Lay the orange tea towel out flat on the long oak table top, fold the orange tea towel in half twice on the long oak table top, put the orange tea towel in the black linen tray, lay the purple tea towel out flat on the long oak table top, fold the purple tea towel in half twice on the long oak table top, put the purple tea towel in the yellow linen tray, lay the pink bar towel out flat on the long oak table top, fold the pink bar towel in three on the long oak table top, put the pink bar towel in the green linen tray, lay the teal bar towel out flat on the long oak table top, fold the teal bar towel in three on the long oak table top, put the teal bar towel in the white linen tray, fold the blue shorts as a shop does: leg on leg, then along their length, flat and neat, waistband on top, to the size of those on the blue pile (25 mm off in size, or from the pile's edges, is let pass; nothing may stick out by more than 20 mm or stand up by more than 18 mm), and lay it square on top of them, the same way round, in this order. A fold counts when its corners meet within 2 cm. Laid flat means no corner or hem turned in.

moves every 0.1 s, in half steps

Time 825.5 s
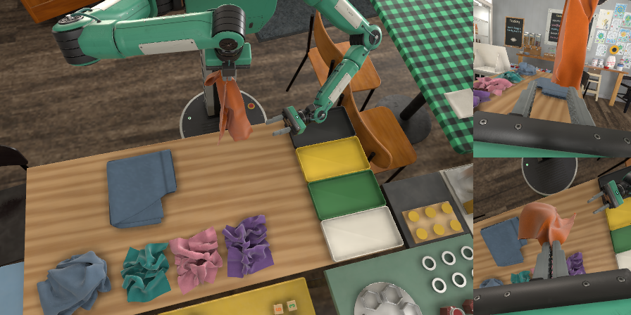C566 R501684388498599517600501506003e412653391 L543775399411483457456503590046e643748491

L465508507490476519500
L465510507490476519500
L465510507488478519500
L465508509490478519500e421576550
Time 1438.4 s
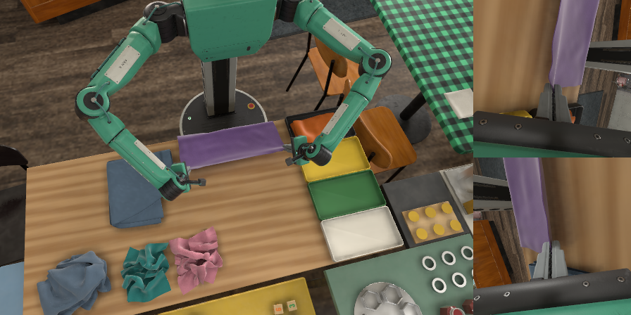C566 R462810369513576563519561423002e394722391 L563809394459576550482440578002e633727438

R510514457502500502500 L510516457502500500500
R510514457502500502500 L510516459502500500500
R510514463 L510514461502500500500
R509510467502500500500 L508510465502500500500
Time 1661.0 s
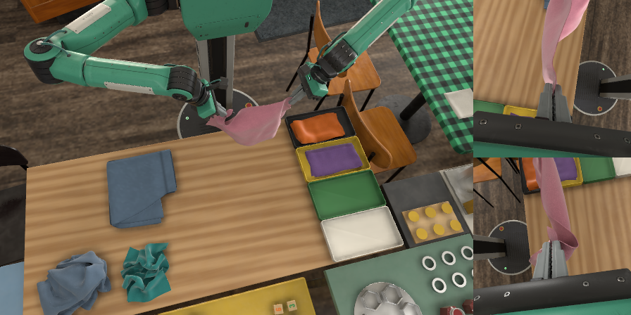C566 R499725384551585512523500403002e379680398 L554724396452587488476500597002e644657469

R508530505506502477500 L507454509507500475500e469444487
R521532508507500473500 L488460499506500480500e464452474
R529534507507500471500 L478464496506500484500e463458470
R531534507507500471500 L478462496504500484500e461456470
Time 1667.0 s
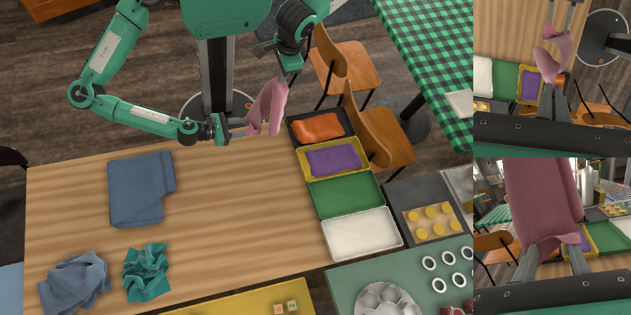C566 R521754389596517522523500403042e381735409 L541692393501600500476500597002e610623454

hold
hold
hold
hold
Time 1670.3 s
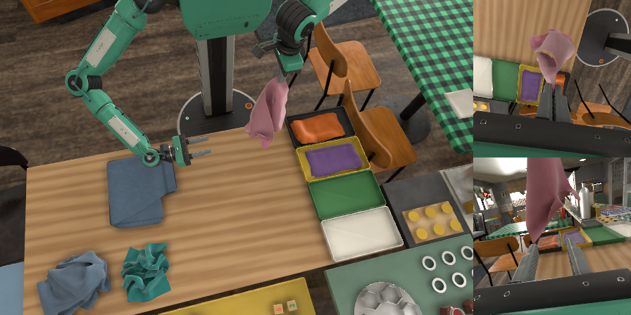C566 R484774380597492523523499403042e370748432 L541692393501600500476500597002e610623454

hold
hold
hold
hold
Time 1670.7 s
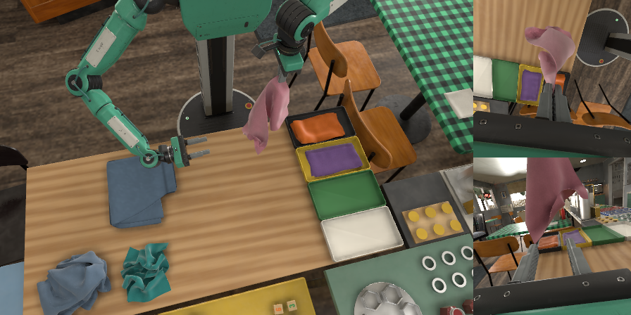C566 R484774380597492523523499403042e370748432 L541692393501600500476500597002e610623454

hold
hold
R504498502
hold
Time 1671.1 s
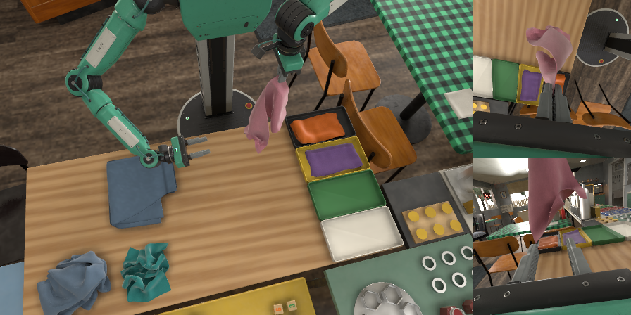C566 R484774380597492523523499403042e370748432 L540692393501600500476500597002e610623454

hold
hold
hold
hold
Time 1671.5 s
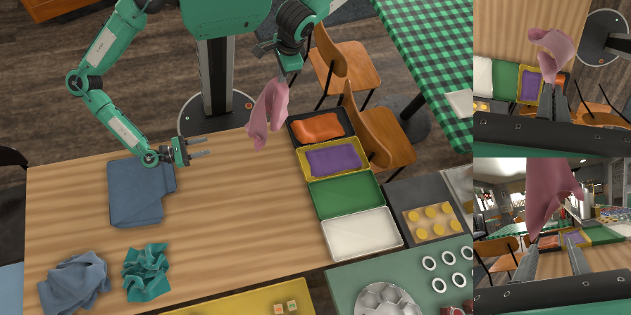C566 R484774380597492523523499403042e370748432 L541692393501600500476500597002e610623454

hold
hold
hold
hold
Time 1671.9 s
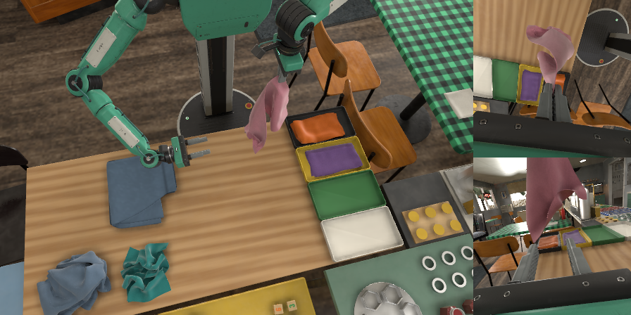C566 R484774380597492523523499403042e370748432 L541692393501600500476500597002e610623454

hold
hold
hold
hold
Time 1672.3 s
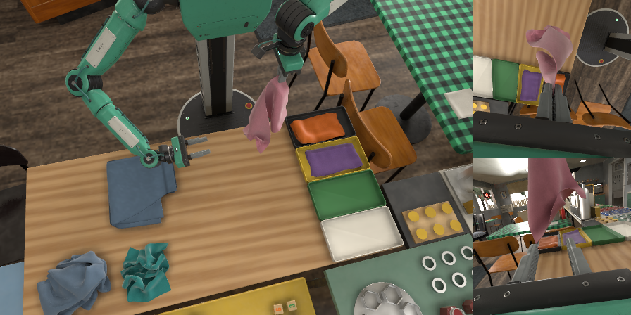C566 R484774380597492523523499403042e370748432 L541692393501600500476500597002e610623454

hold
hold
hold
hold
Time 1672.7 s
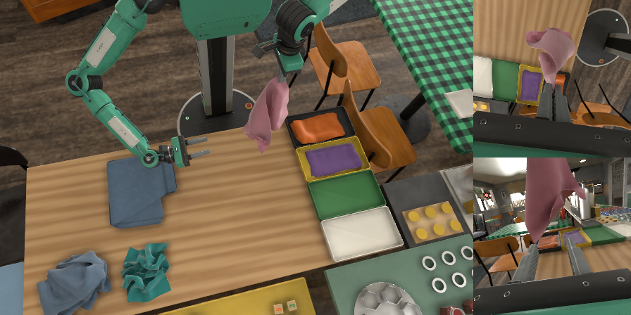C566 R484774380597492523523499403042e370748432 L541692393501600500476500597002e610623454

hold
hold
hold
hold
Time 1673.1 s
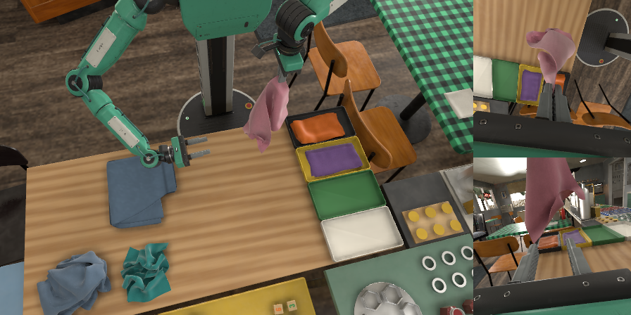C566 R484774380597492523523499403042e370748432 L541692393501600500476500597002e610623454

hold
hold
hold
hold
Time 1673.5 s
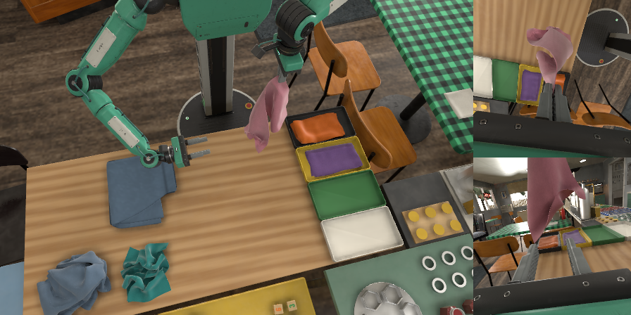C566 R484774380597492523523499403042e370748432 L541692393501600500476500597002e610623454

hold
hold
hold
hold
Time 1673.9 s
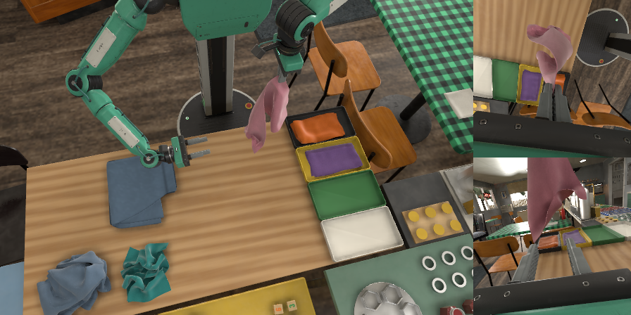C566 R484774380597492523523499403042e370748432 L541692393501600500476500597002e610623454

hold
hold
hold
hold
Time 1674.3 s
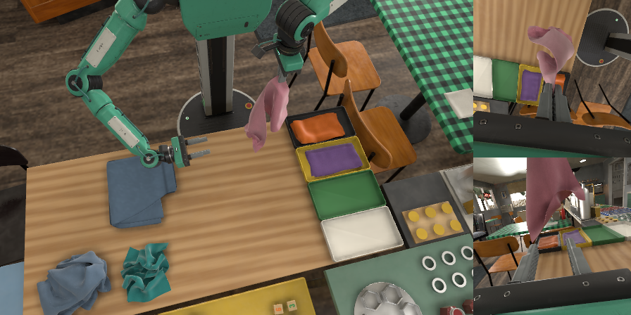C566 R484774380597492523523499403042e370748432 L541692393501600500476500597002e610623454

hold
hold
hold
hold
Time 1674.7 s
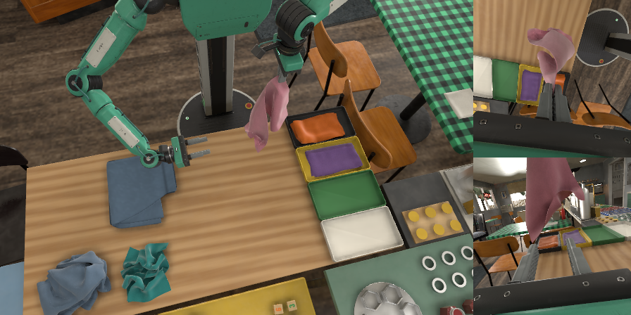C566 R484774380597492523523499403042e370748432 L541692393501600500476500597002e610623454

hold
hold
hold
hold
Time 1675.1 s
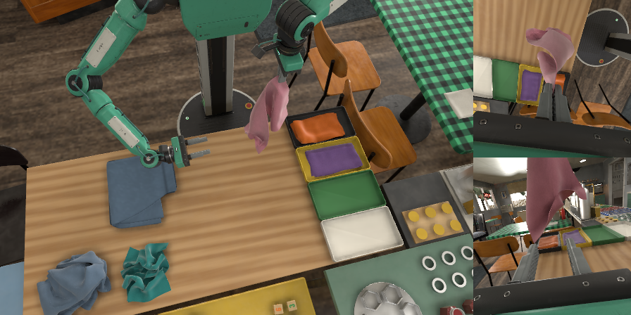C566 R484774380597492523523499403042e370748432 L541692393501600500476500597002e610623454

hold
hold
hold
hold
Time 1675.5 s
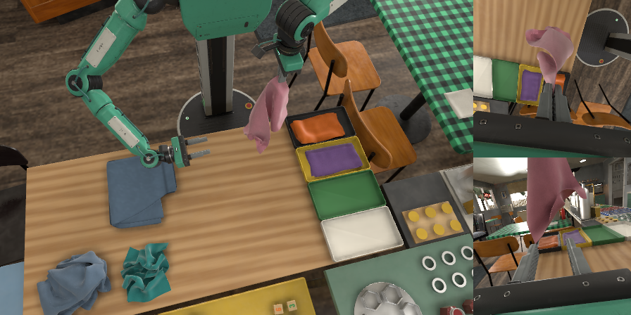C566 R484774380597492523523499403042e370748432 L541692393501600500476500597002e610623454

hold
hold
hold
hold
L502500504500508500500
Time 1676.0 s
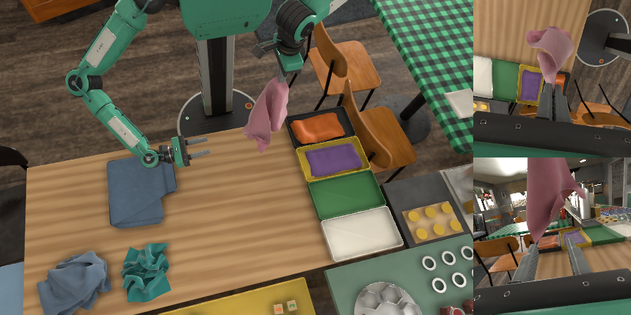C566 R484774380597492523523499403042e370748432 L541692393501600500476500597002e610623454

L500504504500514500500
L500504504500518502500
L502504502500518502500
L504504502500518500500
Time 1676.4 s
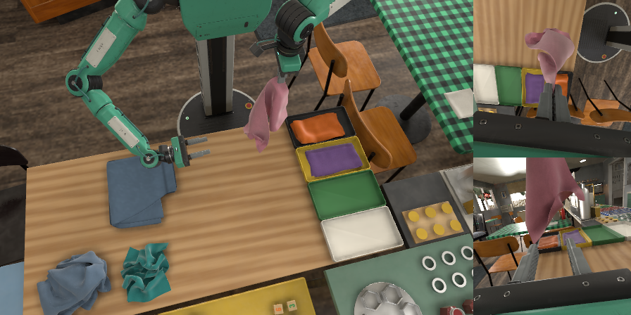C566 R484774380597492523523499403042e370748432 L540693393500600500488500599002e611625453

L502504504500518500500
L502504504500518500500
L502504504500516500500
L502504502500516500500
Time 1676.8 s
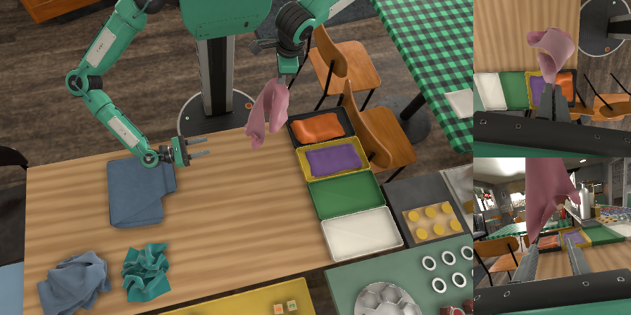C566 R484774380597492523523499403042e370748432 L540695393500600500501500600002e612627452

L502504502500518500500e501504494
L502504504500518500500
L502504504498518500500
L502504502500518500500
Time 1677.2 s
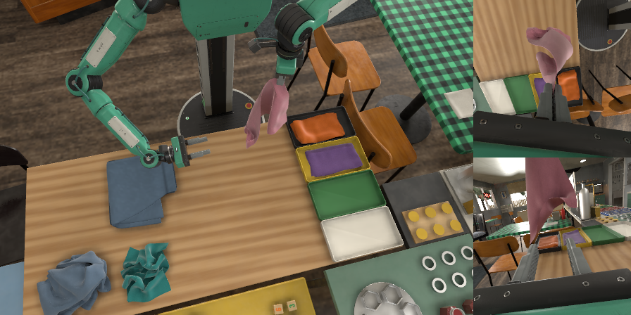C566 R484774380597492523523499403042e370748432 L540696393500600500514500599002e613628451

L502504502500518500500
L502504502500516500500
L502504504500516500500
L502504504500518500500
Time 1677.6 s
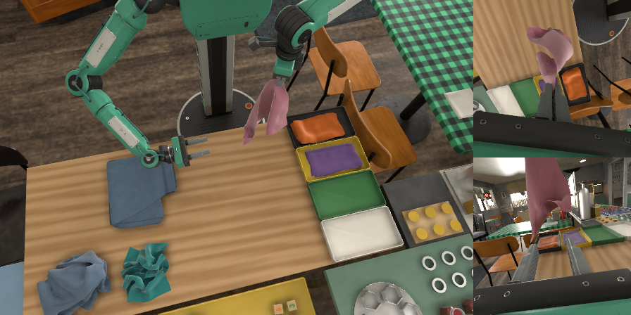C566 R484774380597492523523499403042e370748432 L540697393501600500527500596002e614630450

L502504504500518500500
L502504504500518500500
L502504502500518502500
L502504502500518502500
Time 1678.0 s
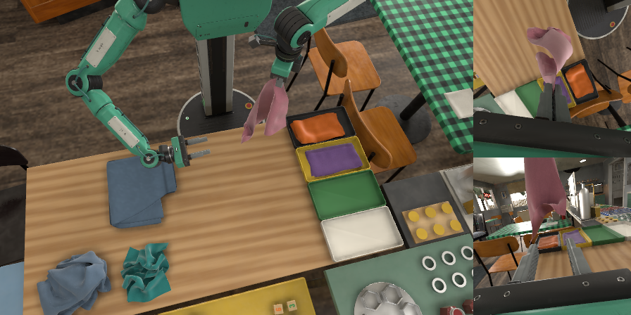C566 R484774380597492523523499403042e370748432 L540698393500600500540500592002e615632449

L502504502500516500500
L500504502500516500500e499504494
L500504502500516500500
R500498504 L500502504498510500500
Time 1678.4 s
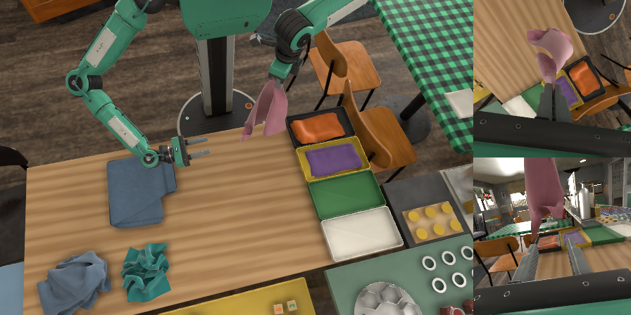C566 R484774380597492523523499403042e370748432 L540700393500600500551500586002e615634448

L502500504498504500500
hold
hold
hold
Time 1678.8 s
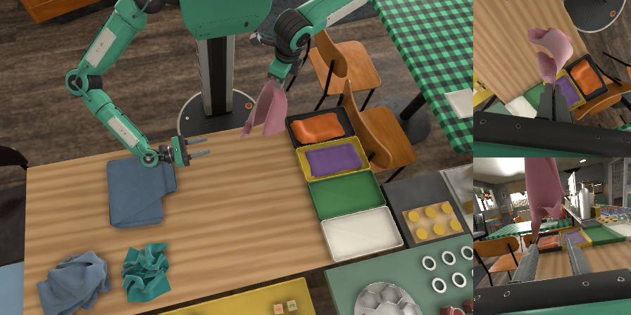C566 R484774381597492523523499403042e370748432 L540700393500600500552500585002e615634448

hold
hold
hold
hold
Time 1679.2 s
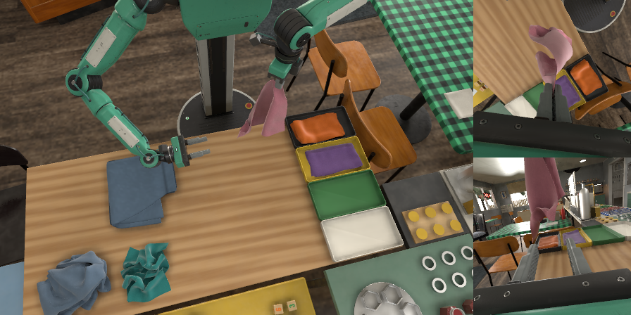C566 R484774380597492523523499403042e370748432 L540700393500600500552500585002e615634448

hold
hold
hold
hold
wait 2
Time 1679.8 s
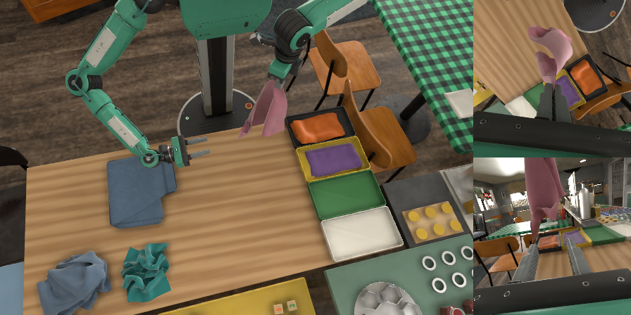C566 R484774380597492523523499403042e370748432 L540700393500600500552500585002e615634448

hold
hold
hold
hold
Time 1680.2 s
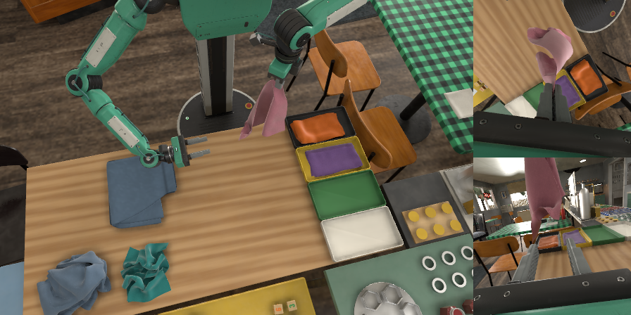C566 R484774380597492523523499403042e370748432 L540700393500600500552500585002e615634448

hold
hold
hold
hold
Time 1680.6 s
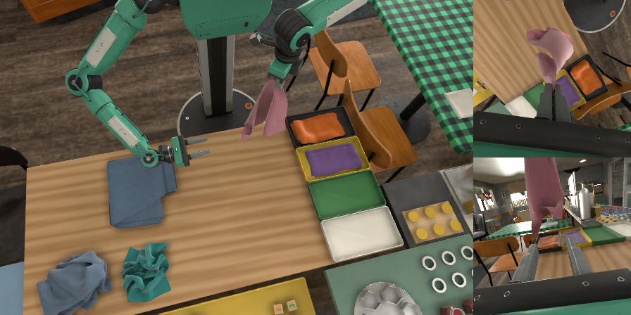C566 R484774380597492523523499403042e370748432 L540700393500600500552500585002e615634448

hold
hold
hold
hold
L502498504500508500500
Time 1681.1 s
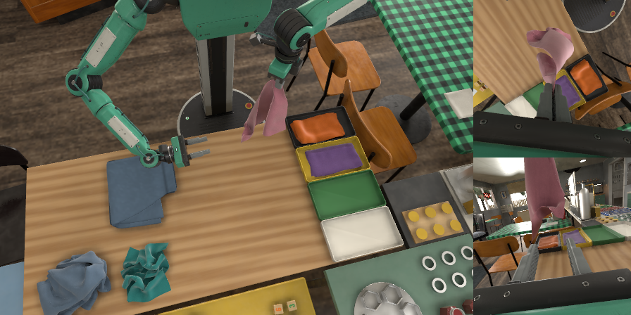C566 R484774380597492523523499403042e370748432 L540700393500600500552500585002e615634448

L502498504500516500500
L502498502500518500500
L502498502500518500500
L502500504500518500500
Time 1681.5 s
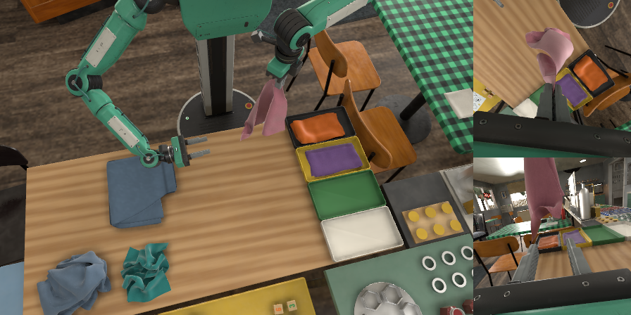C566 R484774380597492523523499403042e370748432 L540700393500600500563500577002e616635447

L502500504500520500500
L502498504500520500500
L500498504500518500500
L502498502500518500500
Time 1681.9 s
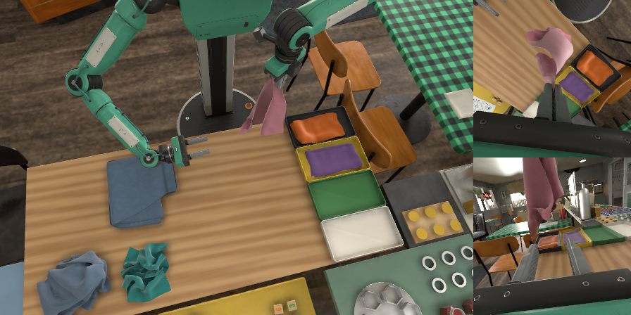C566 R484774380597492523523499403042e370748432 L540700394500600500574500568002e617637447

L502500502500518500500e498504496
L502498502500518500500e500502498
L502498504500518500500
L502498504500518500500
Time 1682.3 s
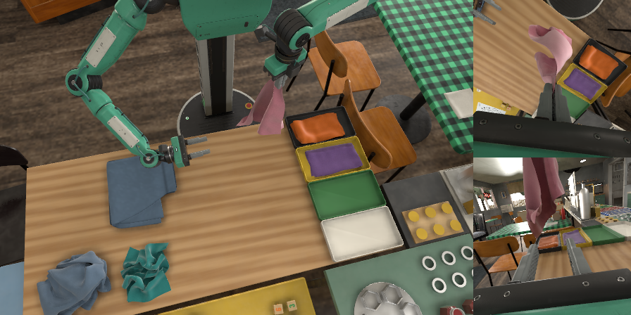C566 R484774380597492523523499403042e370748432 L540700393500600500582500557002e617637446

R502498502 L502498504500518500500
L502498502500518500500
L502498502500518500500
L502498502500518500500
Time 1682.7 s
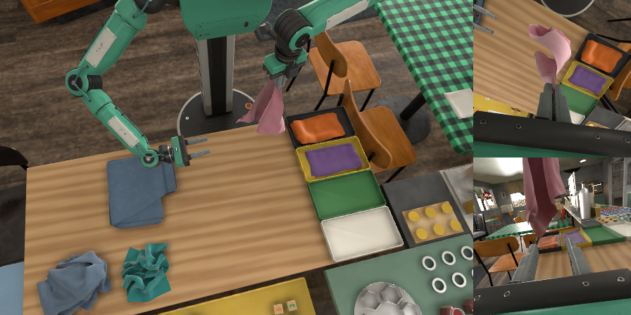C566 R484774380597492523523499403042e370748432 L540700393501600500589500545002e617639446

L502498502500518500500
L502498502500518500500
L502498504500520500500
L502498504500520500500
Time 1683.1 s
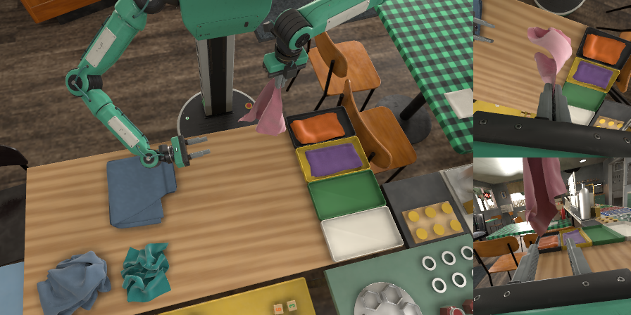C566 R484774380597492523523499403042e370748432 L540700393501600500595499532002e618641445

L502500504500518500500e500502498
L502498504500518500500
L502498504500518500500
L502498504500518500500
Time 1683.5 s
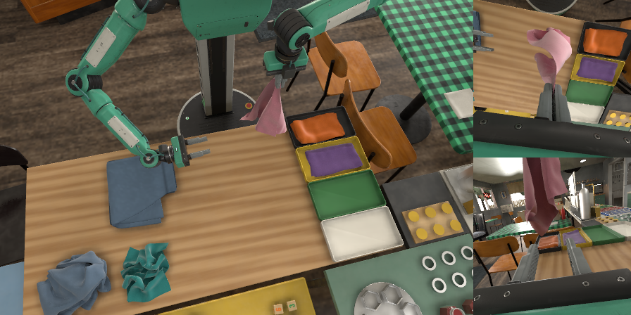C566 R484774380597492523523499403042e370748432 L540700394501600500598499519002e618641445

L502498504500518502500
L500498502500518502500
L500500502500518500500
L500500502500520500500
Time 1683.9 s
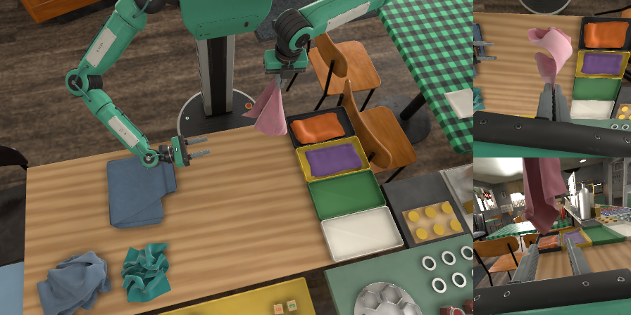C566 R484774380597492523523499403042e370748432 L540700393500600500600500505002e619643444

L502498504500520500500
L504498504500518500500
L504498504500518500500
L502498504500518500500e498502498
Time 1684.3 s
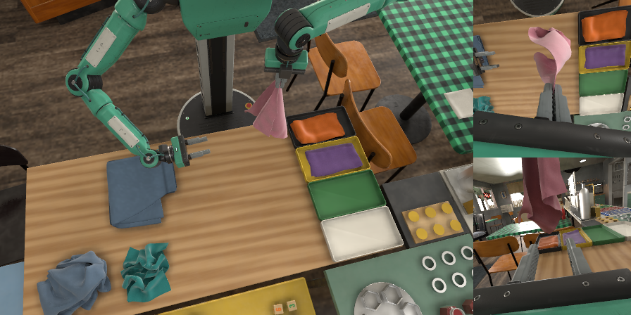C566 R484774380597492523523499403042e370748432 L541700394500600500600500491002e619645443

L500498502500518500500
L500498502500518500500
L502500504500518500500
L504500504498518500500
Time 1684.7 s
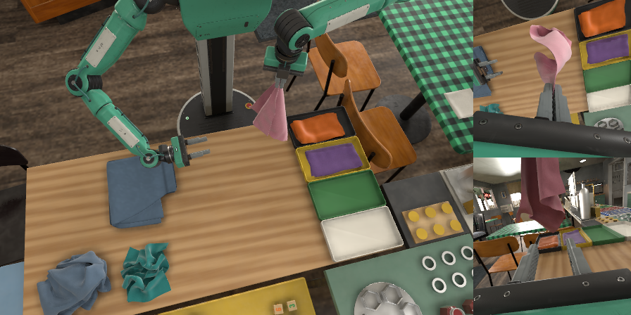C566 R484774380597492523523499403042e370748432 L540700394500600500598500478002e619645443

L502498502498518500500
hold
L502498504500504500500
hold
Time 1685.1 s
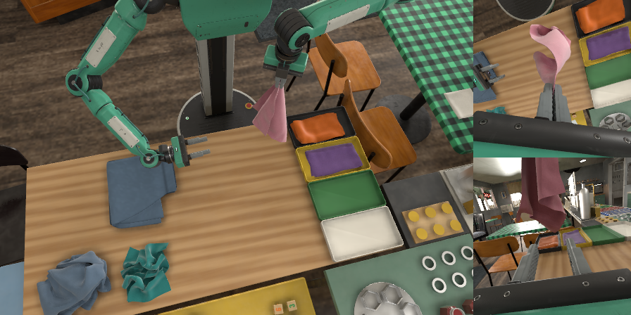C566 R484774380597492523523499403042e370748432 L540700394500600500596500471002e620646443

hold
hold
hold
hold
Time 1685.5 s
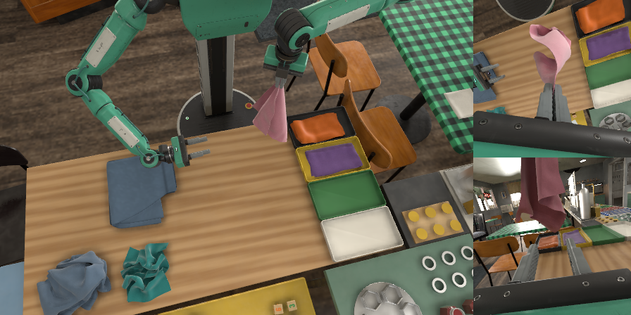C566 R484774380597492523523499403042e370748432 L541700394500600500596500471002e620646443

hold
hold
hold
hold
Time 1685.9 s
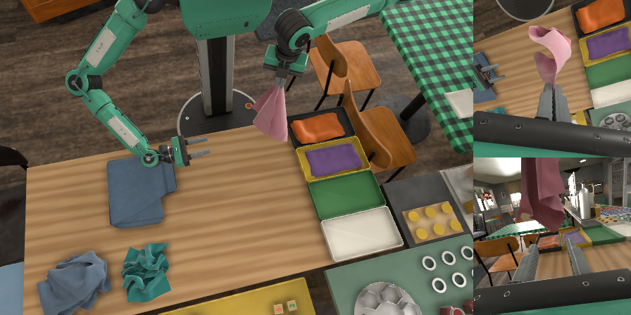C566 R484774380597492523523499403042e370748432 L541700394500600500596500471002e620646443

hold
hold
hold
hold
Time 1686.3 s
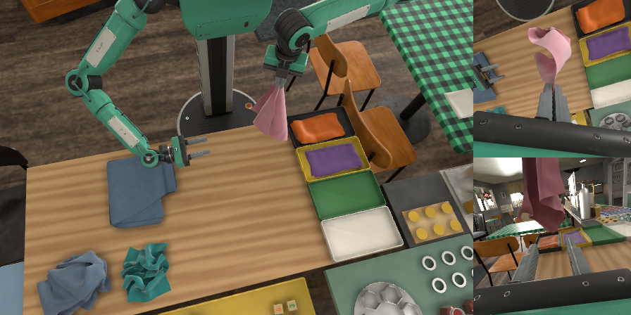C566 R484774380597492523523499403042e370748432 L541700394500600500596500471002e620646443

hold
hold
hold
hold
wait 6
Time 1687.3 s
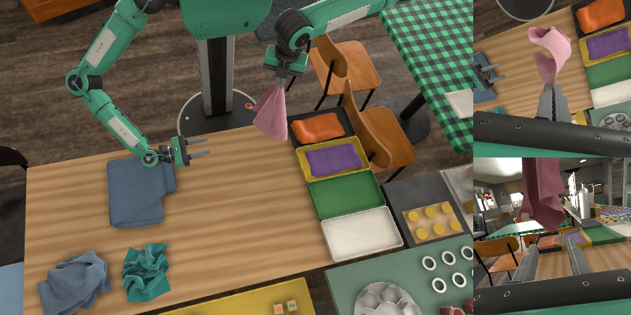C566 R484774380597492523523499403042e370748432 L541700394500600500596500471002e620646443

hold
hold
hold
hold
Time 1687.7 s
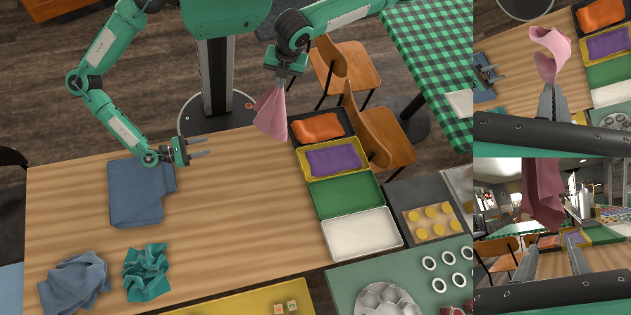C566 R484774380597492523523499403042e370748432 L541700394500600500596500471002e620646443

hold
hold
hold
hold
hold
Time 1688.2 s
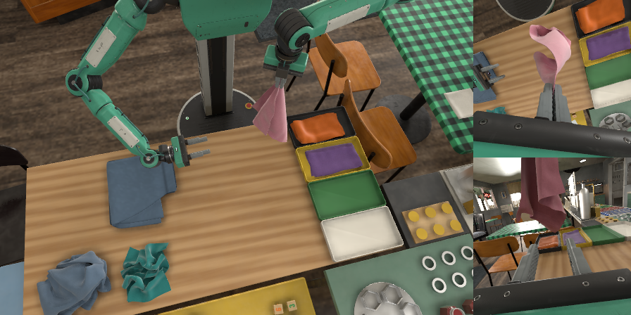C566 R484774380597492523523499403042e370748432 L541700394500600500596500471002e620646443

R513498533503502494500
R524500563503504490500
R527500577503504488500e495518534
R525498575501504488500
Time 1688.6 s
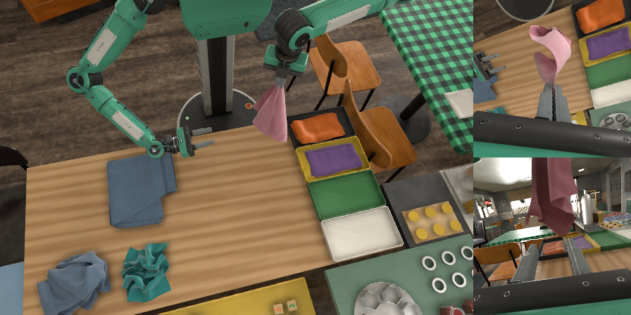C566 R489774393597485520520500402042e369751437 L541700394500600500596500471002e620646443

R523498573501504488500
R525498573503504488500
R525498573503504488500
R527498569501504490500
